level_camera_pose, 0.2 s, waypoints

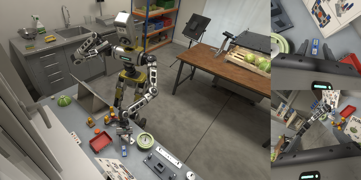R -179 557 1031, 55 50 -67, -83 43 -36, 110. L -34 949 527, 7 77 -64, -99 0 -10, 50. Base. Camera 1041, 3 65 76, 100 -4 0
R455639508555550433417543464110 L492737382507577436401500490050 B500500500

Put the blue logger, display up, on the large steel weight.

L490742381510575435401500485050
